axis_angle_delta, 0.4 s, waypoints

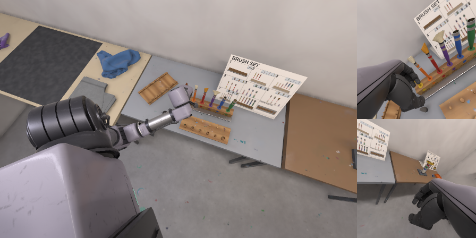R 440 -311 1120, 0 1 -100, 100 0 0, 24, tips 15 27 124, 22 66 125, 5 66 125, -11 40 66, -27 38 60. L 405 397 958, -1 0 -100, -72 -70 1, 31, tips 15 -24 124, 22 -70 125, 5 -70 125, -11 -40 66, -27 -37 59. Base. Head 64 68. Camera 185 51 1684, 16 34 -93, 90 -44 0

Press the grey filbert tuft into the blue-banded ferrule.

right position: 0.0 0.0 0.0; rotation: -0.91 -0.39 -0.16 0.1; gripper: 2.4; thumb: 0.0 -0.1 0.0; index: 0.0 0.0 0.0; middle: 0.0 0.1 0.0; ring: 0.0 0.0 0.0; little: 0.0 0.0 -0.1
left position: -4.4 4.9 -10.4; rotation: -0.65 -0.32 0.69 0.1; gripper: 3.1; thumb: 0.0 0.1 0.0; index: 0.0 0.0 0.0; middle: 0.0 -0.1 0.0; ring: 0.0 0.0 0.0; little: 0.0 0.0 0.0
base: 0.0 0.0 0.0
